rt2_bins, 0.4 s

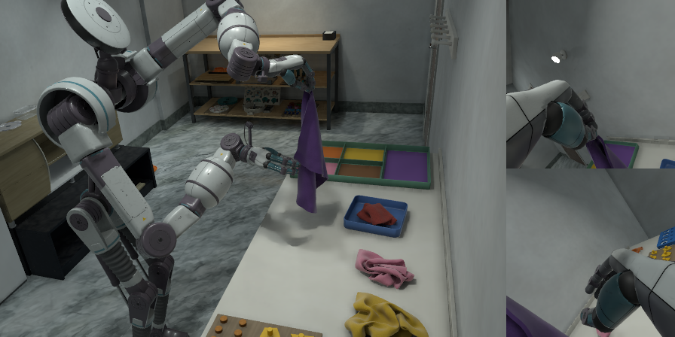R 720 -36 305, 95 10 -29, 16 -97 20, 29, tips 21 33 153, 30 83 155, 6 83 155. L 762 63 549, 47 34 -82, -66 -48 -58, 0, tips 24 -57 151, 30 -67 153, 6 -64 155. Base. Camera 917 -1452 1024, -21 87 -45, 98 20 -7

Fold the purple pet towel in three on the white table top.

0 128 128 128 128 128 128 192 128 128 128 128 128 128 128 128 128 128 128 128 128 128 128 255 128 128 128 128 128 128 128 128 128 128 128 128
